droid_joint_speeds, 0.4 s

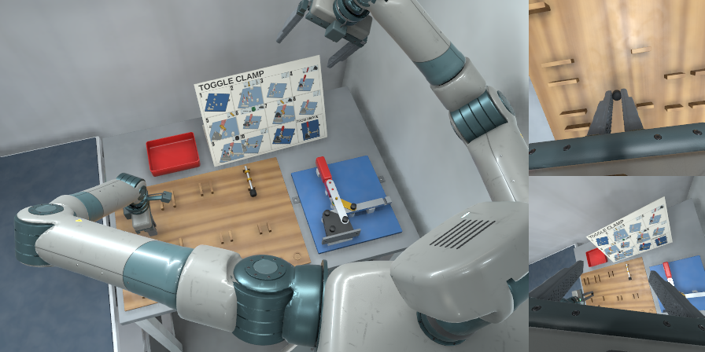R joints 84 -10 -49 70 62 -97 72, 683 222 557, 23 43 -87, -2 -89 -45, 128. L joints 53 80 -99 89 82 -45 -55, 393 641 45, 0 0 -100, -92 -38 0, 17. Torso joints 929. Camera -100 211 1292, 50 8 -86, 13 -99 -1

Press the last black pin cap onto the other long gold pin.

[0.00, 0.00, 0.00, -0.01, 0.00, 0.00, -0.01, 0.00, 0.13, -0.02, 0.14, 0.48, -0.30, -0.37, 0.56, 1.00, 0.000]
